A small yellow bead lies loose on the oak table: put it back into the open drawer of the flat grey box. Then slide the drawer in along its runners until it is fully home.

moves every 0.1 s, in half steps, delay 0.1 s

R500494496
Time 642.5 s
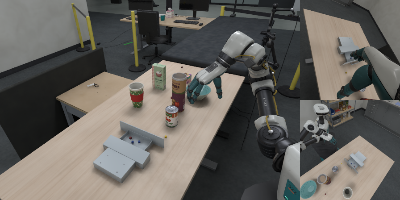C533 R549608413500600500402500478096t515488623i521606624m504606625r487607622l472604602e622610458

R502490495e491504504
R503482497e492496506
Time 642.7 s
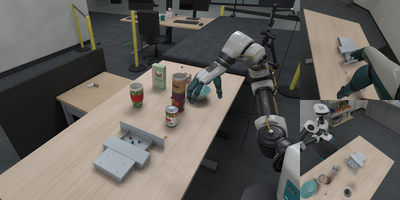C533 R549608413500600499402500478096t515488623i521606624m504606625r487607622l472604602e622610458

R505470496e492486508
R505460496501500502500e493472510
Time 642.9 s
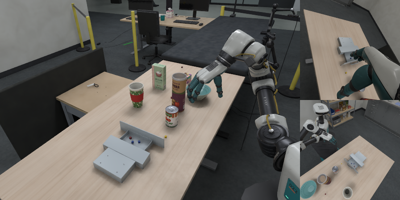C533 R549606413500600499402500478096t515488623i521606624m504606625r487607622l472604602e622609458

R503450497e501456506
R502442495e520434496
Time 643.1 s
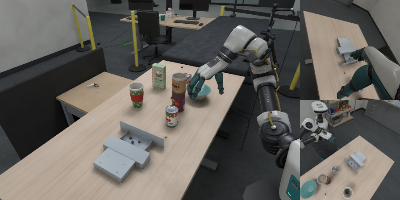C533 R550602414499600500402499478096t515488623i521606624m504606625r487607622l472604602e623605458

R502438495e530422489
R502444495e513440499
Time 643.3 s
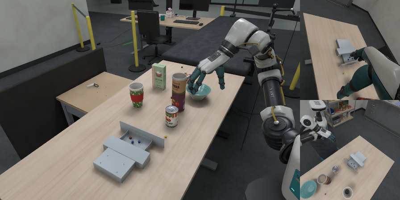C533 R550596414499600500402499478096t515488623i521606624m504606625r487607622l472604602e626598457

R500450496e495458509
R496450495e499454507
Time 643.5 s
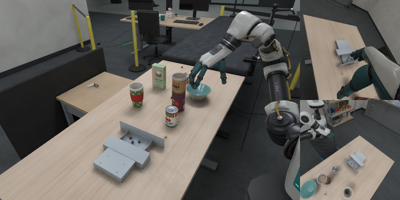C533 R550591414499600500402499478096t515488623i521606624m504606625r487607622l472604602e629589456

R496450495e502450504
R499450494e500452504
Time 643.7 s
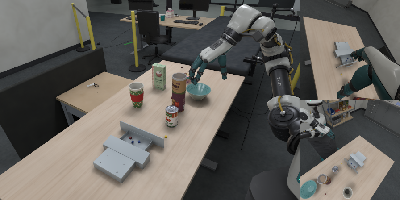C533 R550586414499600500402499478096t515488623i521606624m504606625r487607622l472604602e630584456

R499452494e497458508
R498454495e491464510
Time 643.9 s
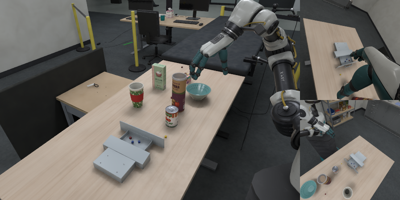C533 R550581414499600500402499478096t515488623i521606624m504606625r487607622l472604602e631577456

R498454495e491464510
R496450495e500452504
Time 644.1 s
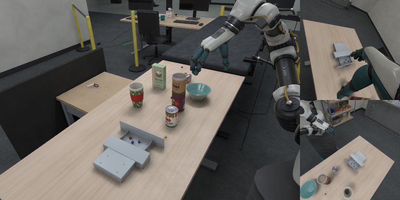C533 R550577414499600500402499478096t515488623i521606624m504606625r487607622l472604602e631572456

R498450495e499452503
R498450495e498454505
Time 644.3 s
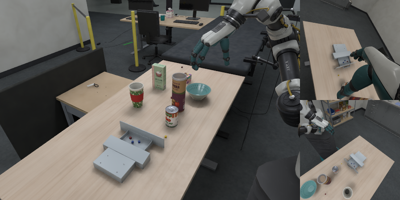C533 R550572414499600500402499478096t515488623i521606624m504606625r487607622l472604602e632566456

R498452495e494458507
R496454495e492462508
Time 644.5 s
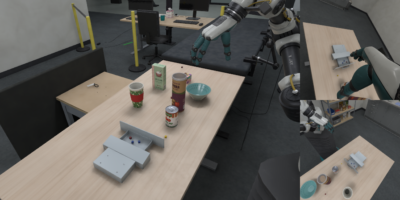C533 R550567414499600500402499478096t515488623i521606624m504606625r487607622l472604602e633560456

R496456495e491464509
R496456495e494460507
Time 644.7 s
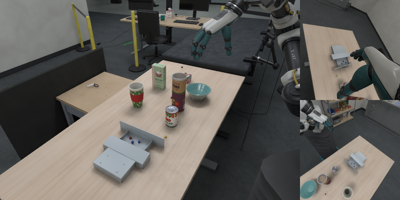C533 R550563414499600500402499478096t515488623i521606624m504606625r487607622l472604602e633555456

R496458495e491466509
R497466493499500498500e474486520
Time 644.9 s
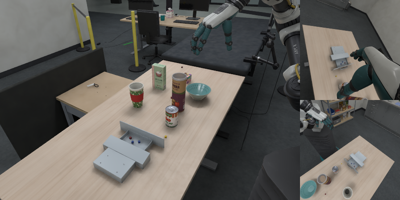C533 R550559414499600500402499478096t515488623i521606624m504606625r487607622l472604602e634550456

R497478493e464506527
R496488495e473512518
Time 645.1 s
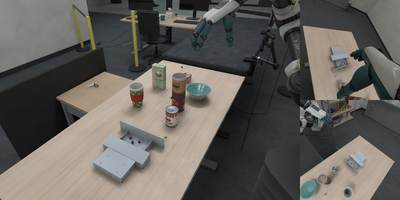C533 R550556413500600499402500478096t515488623i521606624m504606625r487607622l472604602e633547457

Re488510508
hold
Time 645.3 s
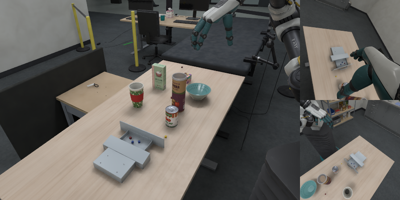C533 R549556413500600499402500478096t515488623i521606624m504606625r487607622l472604602e630547459

hold
hold
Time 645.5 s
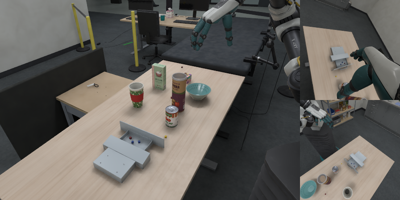C533 R549556413500600499402500478096t515488623i521606624m504606625r487607622l472604602e630547459

hold
Ri499500500m500493500r500499500
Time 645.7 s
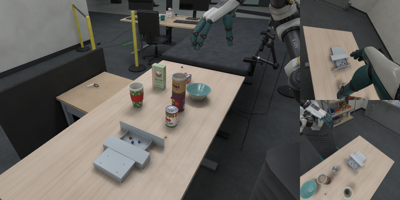C533 R550556413500600499402500478096t515488623i521606624m504606625r487607622l472604602e630547458

Ri497500500m500467494r500480501l501492504
Ri495500500m501444473r501448487l503463506
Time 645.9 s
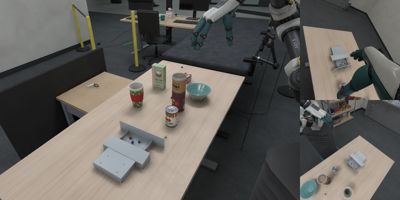C533 R549556413500600499402500478096t515488623i521606624m504602625r487606622l472604602e630547459

Ri495500500m502448456r502437457l507439486
Rm501470460r502456447l506444457
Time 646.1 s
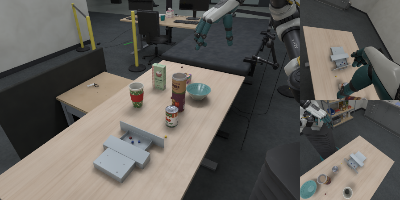C533 R549556414500600499402500478080t515488623i517605624m505561611r488570618l473581609e630547459

Rr502484459l505472452
Rm501498492r501498486l501496471
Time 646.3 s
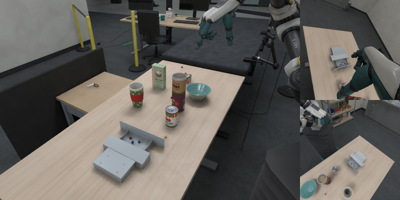C533 R549555413500600499402500478072t515488623i515605624m506544582r489540577l480539579e630547458

Rm501500494r500500498l500501493
Rr500500498l500500498
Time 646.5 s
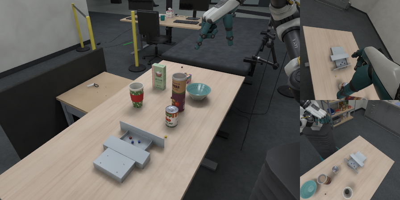C533 R549555413500600499402500478072t515488623i515605624m506543578r490540569l479539562e630547458

Rm500500497r500501496l500500498
R496496495l500500498
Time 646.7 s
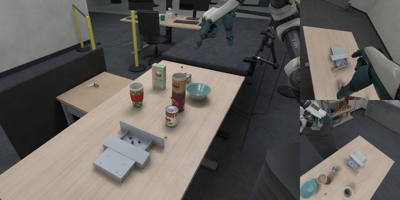C533 R549555413500600499402500478072t515488623i515605624m506544575r490540569l479539561e630547458

R490498498500502500500
R482498499500504500500
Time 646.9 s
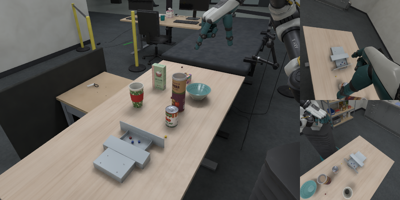C533 R549556414500600499402500479072t515488623i515605624m506543574r490540566l479539560e630547459

R474500501500506500500
R469504503501510502500
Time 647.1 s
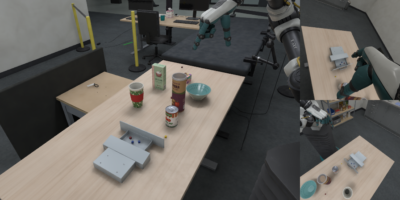C533 R547556414500600499402500480072t515488623i515605624m506543574r490540566l479539560e629548459

R460506504499512503500
R452510506499514503500
